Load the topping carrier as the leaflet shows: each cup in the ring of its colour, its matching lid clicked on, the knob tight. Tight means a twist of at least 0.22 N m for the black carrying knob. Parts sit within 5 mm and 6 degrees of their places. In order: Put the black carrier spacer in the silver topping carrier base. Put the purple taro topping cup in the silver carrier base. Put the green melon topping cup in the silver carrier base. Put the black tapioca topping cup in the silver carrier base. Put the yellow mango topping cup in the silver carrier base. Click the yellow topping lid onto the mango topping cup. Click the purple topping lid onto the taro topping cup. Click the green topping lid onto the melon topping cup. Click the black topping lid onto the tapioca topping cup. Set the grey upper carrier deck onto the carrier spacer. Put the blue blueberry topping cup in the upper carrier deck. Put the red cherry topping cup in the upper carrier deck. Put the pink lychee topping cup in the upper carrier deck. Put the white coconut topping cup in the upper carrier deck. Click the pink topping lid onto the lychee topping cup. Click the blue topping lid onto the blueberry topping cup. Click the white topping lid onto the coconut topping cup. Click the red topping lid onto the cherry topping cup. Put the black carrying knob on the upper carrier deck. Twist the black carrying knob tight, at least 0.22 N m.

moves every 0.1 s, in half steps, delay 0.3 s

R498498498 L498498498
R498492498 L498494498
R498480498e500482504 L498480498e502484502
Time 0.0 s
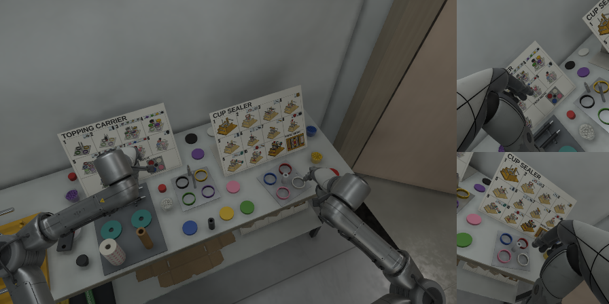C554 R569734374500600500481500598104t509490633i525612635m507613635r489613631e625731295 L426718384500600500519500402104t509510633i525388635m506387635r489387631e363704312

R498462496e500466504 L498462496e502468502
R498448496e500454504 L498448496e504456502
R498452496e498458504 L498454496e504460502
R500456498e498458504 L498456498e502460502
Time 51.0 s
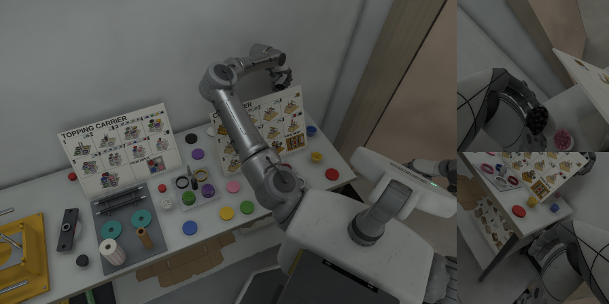C554 R675773408500600499425500566065t512510634i526592635m507592635r489544571e718741311 L558749521500600500412500452044t514480634i526420635m507421635r489453560e490673440

L564434487502502500500t500488498e542470507
L560440482502504500500t500488498e540474506
L562442481t500489498i499506499
L564442481500502500500t500489498
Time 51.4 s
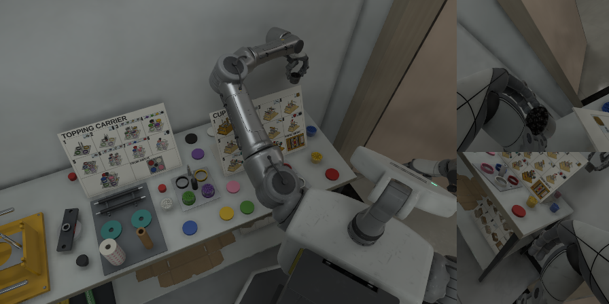C554 R675773408500600499425500566065t512510634i526592635m507592635r489544571e718741311 L573733522500600500412500453044t514480634i526420635m507421635r489453560e498667442

L561444477500502500500t500489498
L553446474500504500500t500489498
L535458476t500489498
L516470484t500489499
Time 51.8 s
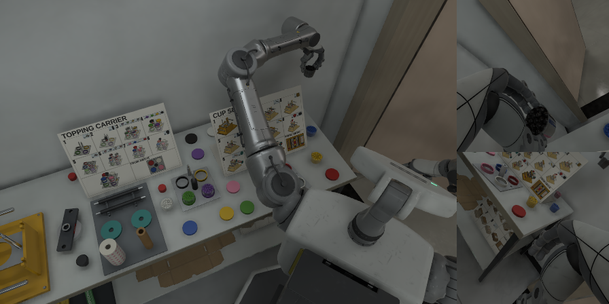C554 R675773408500600499425500566065t512510634i526592635m507592635r489544571e718741311 L586721518500600500411500455044t514480634i526420635m507421635r489453560e505661442

Lt500489499e510494499
L500494496t500489499
Lt500488498
Lt500488498
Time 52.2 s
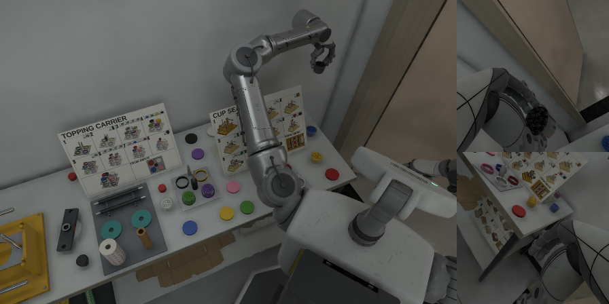C554 R676773408500600499425500566065t512510634i526592635m507592635r489544571e718741311 L593713515500600500410500456044t514480634i526420635m507421635r489453560e509658442

Lt500488498
Lt500489498
Lt500489498
L498498496t500489498i499506499
Lt500489498
Lt500489498
Lt500489498
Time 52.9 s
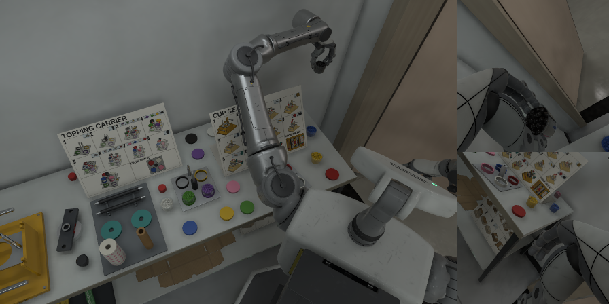C554 R676773408500600499425500566065t512510634i526592635m507592635r489544571e718741311 L593713515500600500410500456044t514480634i526420635m507421635r489453560e509657441

Lt500489499
Lt500489499 B498502501
Lt500489499 B491508506
Lt500488498 B480517513
Lt500488498 B470526519
Lt500488498 B462534524
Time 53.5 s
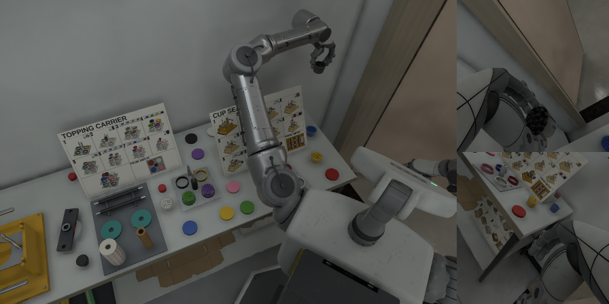C554 R675773408499600499424500565065t512510634i526592635m507592635r489544571e718741311 L592714514500600500410500456044t514480634i525420635m507421635r489453560e508657441

Lt500489498 B456539528
Lt500489498 B452541530
Lt500489498 B452541530
Lt500489498 B454539529
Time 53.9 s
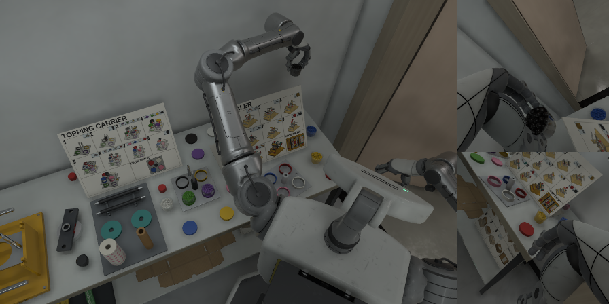C554 R651773408500600500421500561065t512510634i526592635m507592635r489544571e703741314 L562713509500600500413500450044t514480634i525420635m507421635r489453560e486657433

Lt499489498 B459535527
Lt499489498 B466529522
Lt499489499 B475522516
L508500499t499489499m501505499 B486512510
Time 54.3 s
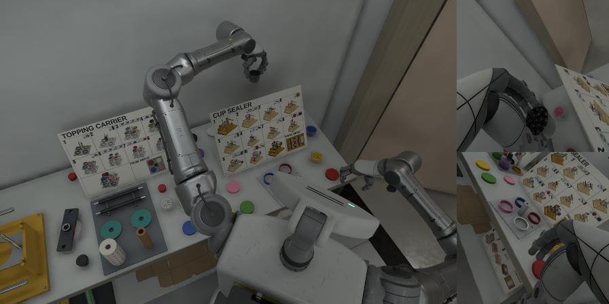C554 R618773406500600499416500554065t512510634i526592635m507592635r489544571e677741316 L520713499500600500418500443044t514480634i525420635m507421635r489453560e452657417

Lt499489499 B493506505
Lt499488498 B493509506
Lt499488498 B486519512
Lt499488498 B477530519
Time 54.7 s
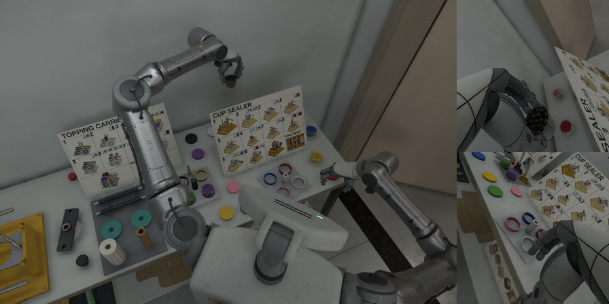C554 R602773404500600499413500550065t512510634i526592635m507592635r489544571e663741317 L500713493500600500420500440044t513480634i525420635m507421635r489453560e433657406

Lt499489498 B469539524
Lt499489498 B464546528
Lt499489498 B461549530
Lt499489498 B460549531
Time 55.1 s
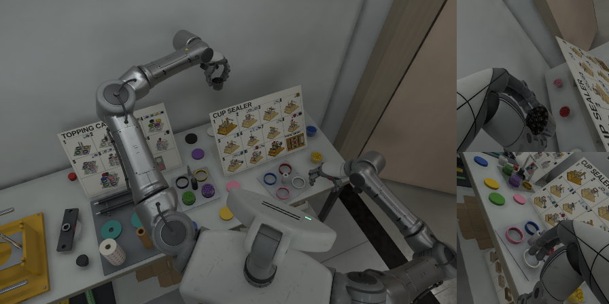C554 R587773404499600499411500546065t512510634i526592635m507592635r489544571e653741319 L482714489499600500423499437044t514480634i525420635m508421636r489453560e420657400

Lt499489498 B462547530
Lt499489498 B466542527
Lt499489498 B472536522
Lt500489498 B479527517
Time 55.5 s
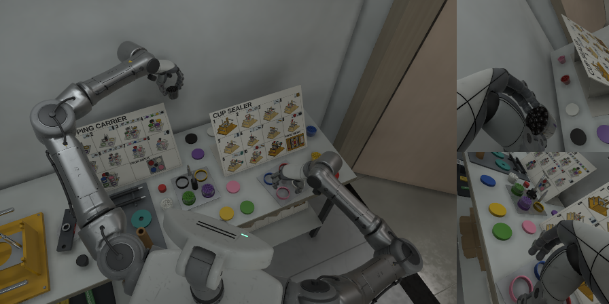C554 R551773401500600499408500538065t512510634i526592635m507592635r489544571e625741322 L438714476500600500429500430044t514480634i525420635m508421636r489453560e386657382

Lt500489498 B487516511
Lt500489498
Lt500489498
Lt500489498
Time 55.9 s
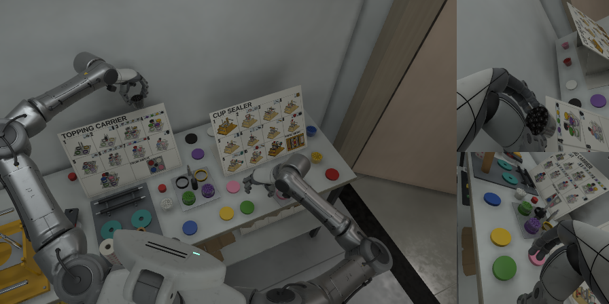C554 R527773397500600499406501533065t512510634i526592635m507592635r489544571e604741323 L410713465500600500433501426044t514480634i525420635m508421636r489453560e362657367

Lt500489498
Lt500489498
Lt500489498m499505498
Lt500489499
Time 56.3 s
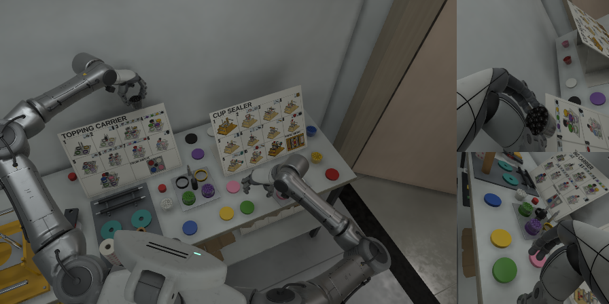C554 R527773397500600499405500533065t512510634i526592635m507592635r489544571e602741323 L410714465499600500433500426044t514480634i525420635m508421636r489453560e360657365

Lt500489499
Lt500489499m500505499
Lt500488498
R500498498 Lt500488498
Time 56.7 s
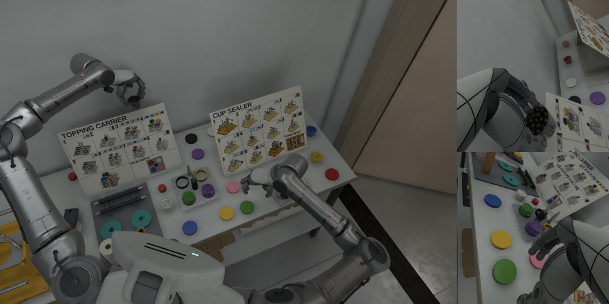C554 R526773397500600499405500533065t512510634i526592635m507592635r489544571e602741323 L409714464500600500433500426044t514480634i525420635m507421635r489453560e359657365

R508502503 L505500490t500488498
R517506512 L512506485t500489498
R537508528500506500500 L523522474500496500500t500489498
R557508545500512500500 L532544461500492500500t500489498
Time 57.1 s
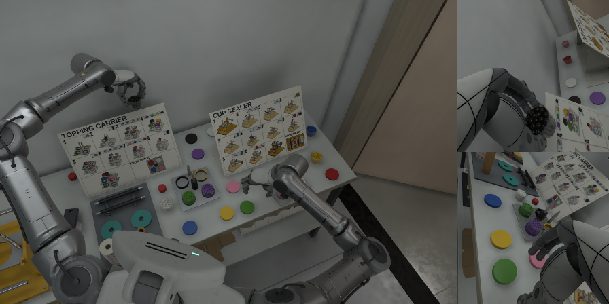C554 R526773397500600499405500532065t512510634i526592635m507592635r489544571e602741323 L410714464500600500433500426044t514480634i525420635m507421635r489453560e359657365

R574506558500522500500 L540562450500484500500t500489499
R581504565502532500500 L544574446500476500500t500489499e503484492
R585502568502538498500 L547582443500470500500t500489499e510488501
R587502568502538498500 L549586441500468500500t500488498
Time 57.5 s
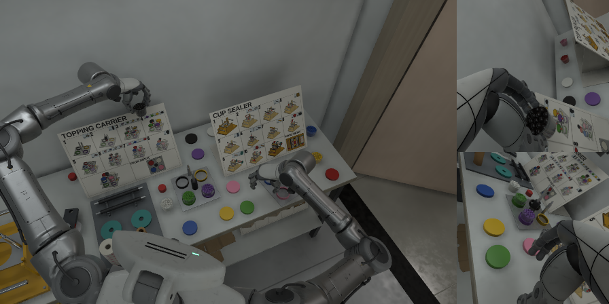C554 R536775404500600499408500538065t512510634i526592635m507592635r489544571e602740323 L415721458499600500437500423044t514480634i525420635m507421635r489453560e357656363

R585504568502538498500 L549588441500468498500t500488498
R583506565502540498500 L548590445500468498500t500488498
R581504565502540498500 L548586449500468498500t499489498
R583504565502540498500 L546580451502468498500t499489498
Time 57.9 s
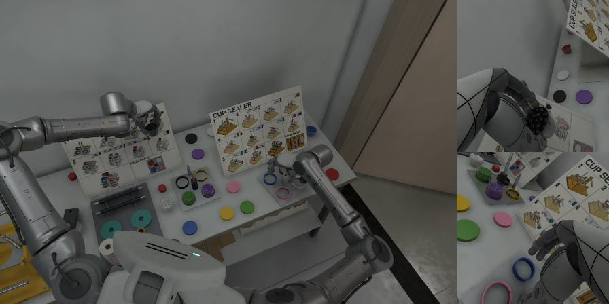C554 R554776419499600499421500561065t512510634i526592635m507592635r489544571e603738324 L425738447499600500455499411044t514480634i525420635m507421635r489453560e358654362

R583506565502540498500 L546582451502468498500t499489498e527558543
R579508567502540498500 L545586453500468498500t499489498
R577510567502540498500 L545588453500468500500t499489498
R579510565502540496500 L543586452500468500500t499489498
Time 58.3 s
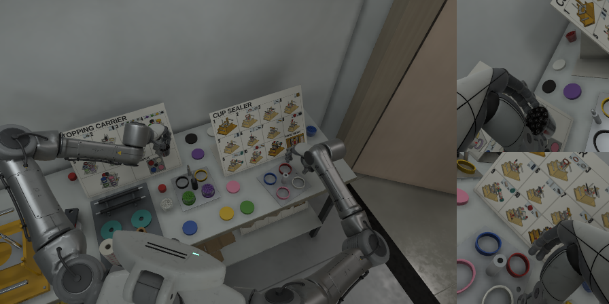C554 R571778433499600499441500581065t512510634i526592635m507592635r489544571e601737327 L435756436499600500477500403044t514480634i525420635m507421635r489453560e358666369

R572510558502536496500 L537576458500472500500t499489498e558558543
R561508549502530496500 L530564465500478500500t499489498
R544504535502522496500 L519546474500484500500t499489498
R526502521502514498500 L510530483500490500500t499489498
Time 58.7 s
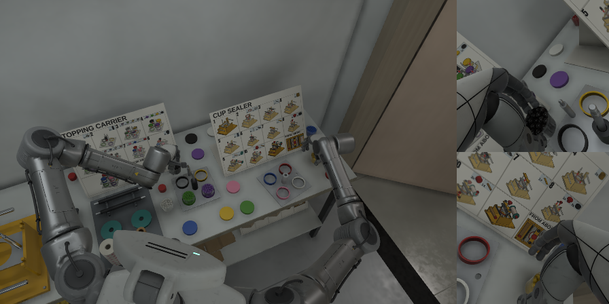C554 R588781447499600499466501594065t512510634i526592635m507592635r489544571e595735336 L444775427499600500500500400044t514480634i525420635m507421635r489453560e367679378

R511498509 L503514490500494500500t499489498
R502498502 Lt499489499
Lt499489499
R498498498500502498500 Lt499489499
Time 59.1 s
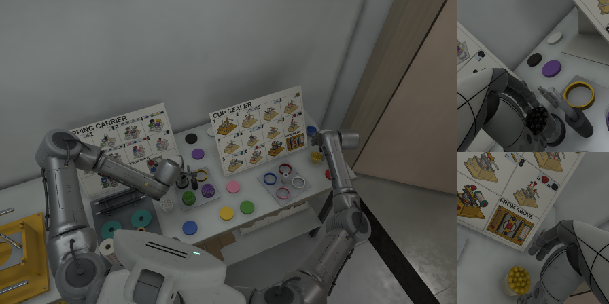C554 R597782454499600499479500598065t512510634i526592635m507592635r489544571e590732343 L448784422499600500511500401044t514480634i525420635m507421635r489453560e375688383

Lt499488498
Lt499488498
Lt499488498
Lt499489498
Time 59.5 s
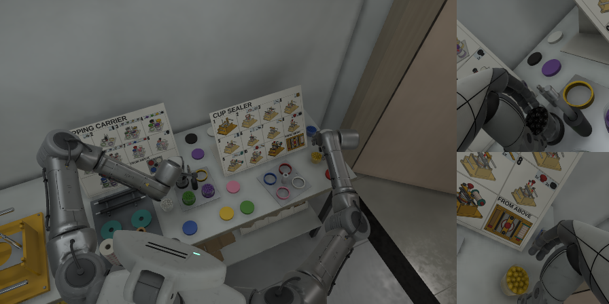C554 R597782454500600499480501598065t512510634i526592635m507592635r489544571e589731344 L448784422499600500511500401044t513480634i525420635m507421635r489453560e375688383

L498498500t499489498
R496496498 L496498500t499489498
Lt499488498
Lt499488498
Lt499489498
Lt499489498
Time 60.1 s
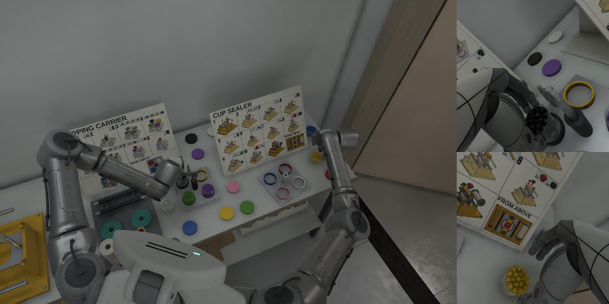C554 R597782454500600500480500598065t512510634i526592635m507592635r489544571e589732344 L448784422499600500511500401044t514480634i525420635m507421635r489453560e375688383

R498502498 L498502498t499489498
R496512498 L500508498t499489498
R496526496t500503500i500497500m500497500 L500514498t499489498
R496536496t501505500i500495500m500495500 L500518498t499489498
R498538496i500495500m500495500 L498518498t499489498
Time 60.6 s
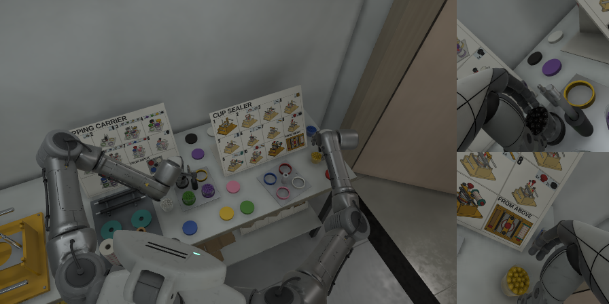C554 R597783455500600500480500598065t512510634i526592635m507592635r489544571e589732344 L448785422499600500511500401044t514480634i525420635m507421635r489453560e375688383

R498528498t501505500i500495500m500495500 L498518498t499489498
R498516498t501504500i500495500m500495500 L498514498t499489499
Rt501504500i500495500m500495500 L500506498t499489499
Rt501504500i500495500m500495500 Lt499488498
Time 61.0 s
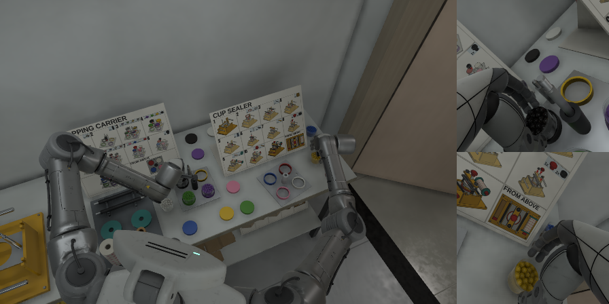C554 R597791454500600499480501598056t513514634i526587635m507587635r489544571e587734344 L448789422499600500511500401044t514480634i525420635m507421635r489453560e375691384

Rt501504500i500495500m500495500 Lt499488498i499505499
Rt500499500i500495500m500495500 Lt499488498
Rt500502500i500499500m500499500 Lt499488498
Rt500508499i500498499m500498499r500500498 Lt499488498
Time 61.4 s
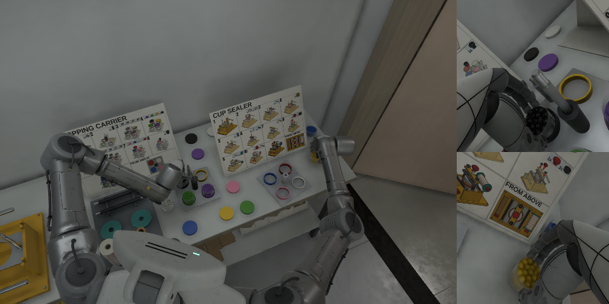C554 R597792454500600500480500598046t513518634i526581635m507581635r489544571e586735344 L448790422499600500511500401044t514480634i525420635m507421635r489453560e376693384

Rt501514498i499498499m500498498r500500497 Lt499488498
Rt501513498i499496499m500496498r500500497 Lt499488498
R498494498t501512498i499494499m500494498r500500497 Lt499493499i500503500m500503499
R498488496t500510499i500493499m500493499r500500497 L498498500t500499500i500501500m500501500
R495478493t500510499r500500497 L498496500t500501500i500499500m500499500
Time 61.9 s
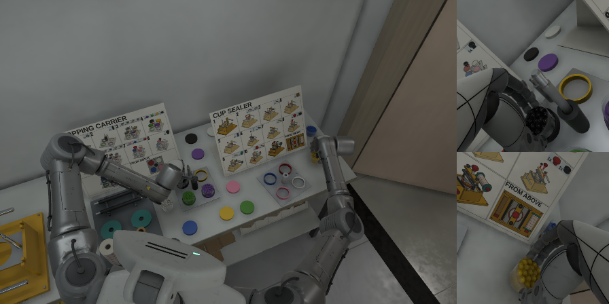C554 R597792454500600500480500598045t513519634i526580635m507580635r489544570e586735344 L448790422499600500511500401044t514480634i525420635m507421635r489453560e376693384

R489472491t500511499r500500497 L500496498e506494503
R474464483t501512498r500501497 Lt500501500i500499500m500499500
R447460470t501512498m500495499r500501497 L500496498i500499500m500499500
R426456458t501512498r500501497 L498494498t499504500i500496500m500496500
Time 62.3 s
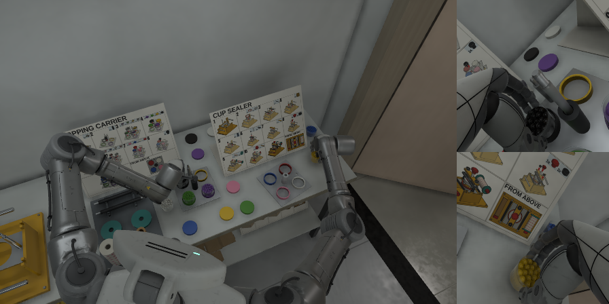C554 R597790454500600500480500598044t513519634i526580635m507580635r489544566e587735344 L448790422499600500511500401046t513482634i525419635m507420635r489453560e376693384

R409458452t501512498r500501498 L498490498t499507500i500492500m500491500r500502504
R403462453t501511498r500501498e515512473 L498482500t499506500r500503507
R396466454t501511498r500502499 L498474504t500503500r500503507
R396468456t501511498 L498460514500502500500r500501506
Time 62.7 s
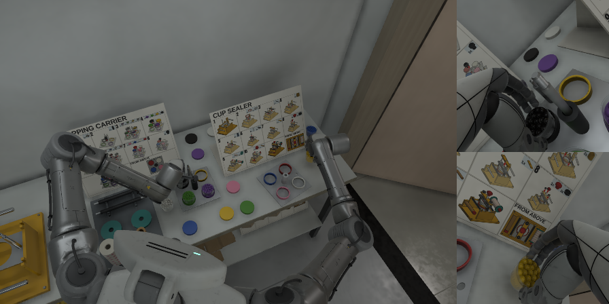C554 R587783449501600500481500598044t514520634i526579635m507580635r489545562e593738337 L448790422499600500511500401050t513483634i525417635m507418635r489453560e376692384

R394472458t501512498 L502444534500510500500r500500504
R393474462t501512499 L506432555500518500500t500501500i500498500m500498500r500500503e501450494
R391476466t501511499 L509424567500526500500e501444492
R389478470t501511499 L510422572500530500500e499444490
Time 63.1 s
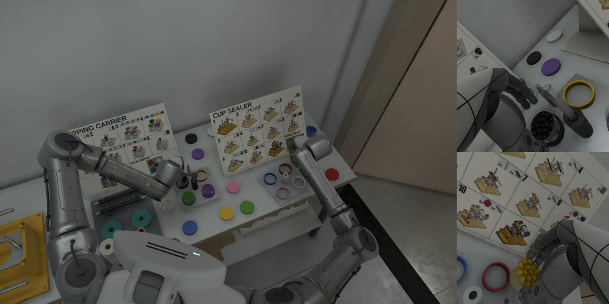C554 R566775440501600500481500598044t514520634i526579635m507580635r489547560e596741331 L448784424499600500511500401062t512489634i525411635m507410635r489457568e375688383

R386478471t501512498 L510422576500532498500t500501500e509452493
R386480475t501512498 L510426578500532498500
R386484479 L509428581502532500500
R383488485 L510434578502530500500
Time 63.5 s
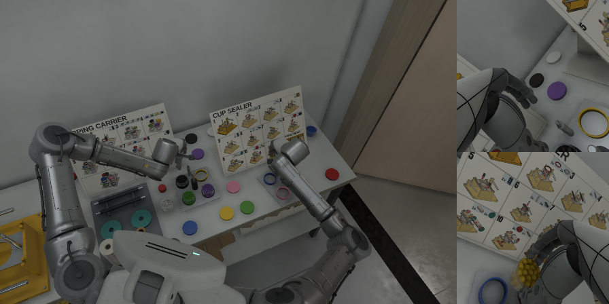C554 R544770433500600500481500598044t513519634i526579635m507580635r489547560e591745334 L450770437499600500493500400065t512489634i525409635m507409635r489457571e375677382

R384494493 L509444567502526498500
R386498497 L506460551502520498500e532480505
R388502498 L502478532502512500500
R387506500 L502490516502506500500
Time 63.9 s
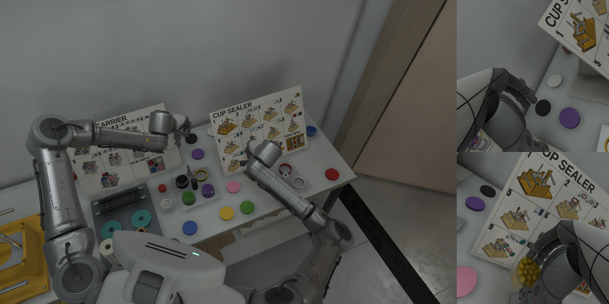C554 R520767429500600500481500598044t514520634i526579635m507580635r489547560e580748341 L452755454499600499470499404065t512490634i525409635m507409635r489457571e379668381

R385510505 L499498506
R384516509
R392530508
R411542506e430508514
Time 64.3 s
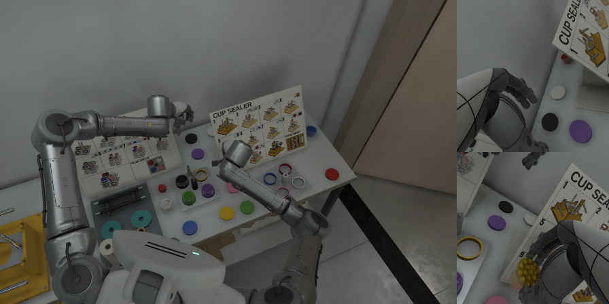C554 R496768429500600499480501598044t514520634i526579635m507580635r489547560e564749350 L453750462499600500461500408065t512490634i525409635m507409635r489457571e383665382

R435552503e449514502
R462552500e468518495
R482540498
R496526498 L502498496500502500500
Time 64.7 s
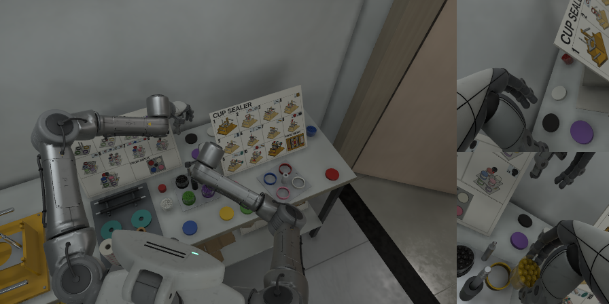C554 R473775431501600499480501598044t514520634i526579635m507580635r489547560e546751355 L452750463500600500461500408065t512490634i525409635m507409635r489457571e383665382

R502512498
hold
hold
hold
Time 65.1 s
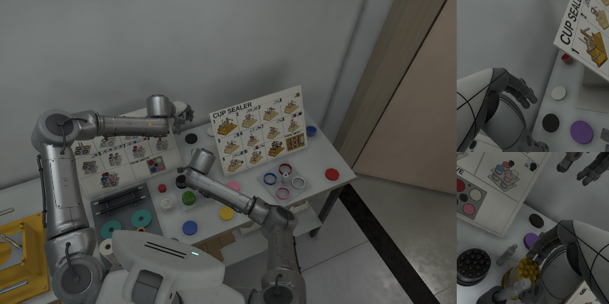C554 R467783431500600499480501598044t514520634i526579635m507580635r489547560e542754354 L453750463500600500460500408065t512490634i525409635m507409635r489457571e383665382

hold
R504496498 L502498496
R506496499 L505498494
hold
R502498498 L502498496
hold
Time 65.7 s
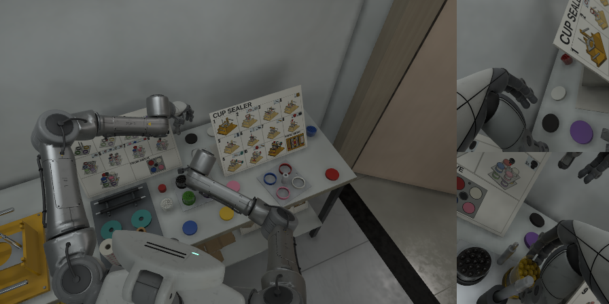C554 R468784431500600500480500598044t514520634i526579635m507580635r489547560e542754354 L453750463500600500460500408065t512490634i525409635m507409635r489457571e383665382

hold
R500506498
R500514498
R500518496
R500518496
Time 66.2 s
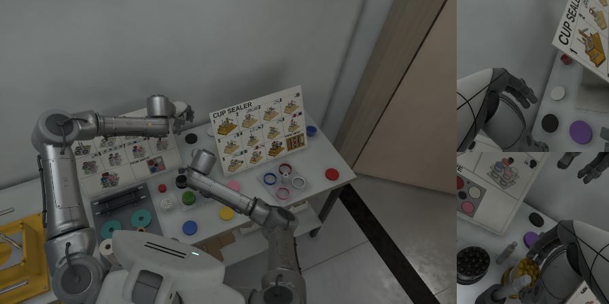C554 R468784431500600500480501598044t514520634i526579635m507580635r489547560e542754354 L453750462500600500460500408065t512490634i525409635m507409635r489457571e383665382

R500518496
R502518498
R502510498
hold
